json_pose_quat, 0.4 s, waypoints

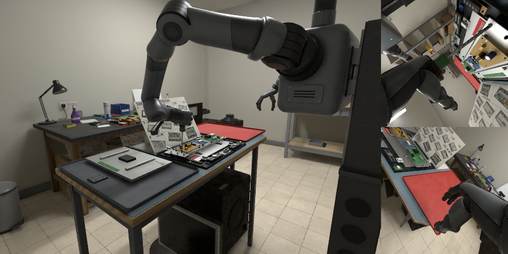R 447 -535 184, 0 0 -100, 86 51 0, 63, tips 16 7 123, 27 86 125, 6 86 125, -16 86 121. L 558 125 190, 63 -76 -17, 78 60 18, 30, tips 17 6 123, 24 -40 68, 6 -39 65, -13 -41 61. Base. Camera -131 809 370, 67 -71 -22, -73 -69 -1
{"right": {"position": [0.447, -0.535, 0.184], "rotation": [0.001, -0.493, -0.870, -0.002], "gripper": 0.063, "thumb": [0.016, 0.007, 0.123], "index": [0.027, 0.086, 0.125], "middle": [0.006, 0.086, 0.125], "ring": [-0.016, 0.086, 0.121]}, "left": {"position": [0.558, 0.125, 0.190], "rotation": [0.607, 0.389, 0.657, -0.220], "gripper": 0.030, "thumb": [0.017, 0.006, 0.123], "index": [0.024, -0.040, 0.068], "middle": [0.006, -0.039, 0.065], "ring": [-0.013, -0.041, 0.061]}, "base": [0.000, 0.000, 0.000]}

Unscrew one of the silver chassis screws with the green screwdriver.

{"right": {"gripper": 0.062, "thumb": [0.017, 0.008, 0.123], "index": [0.027, 0.085, 0.125], "middle": [0.006, 0.087, 0.125]}, "left": {"position": [0.540, 0.115, 0.188], "rotation": [0.566, 0.484, 0.591, -0.310], "thumb": [0.017, 0.006, 0.124], "index": [0.024, -0.041, 0.066], "middle": [0.006, -0.040, 0.060], "ring": [-0.013, -0.039, 0.058]}}
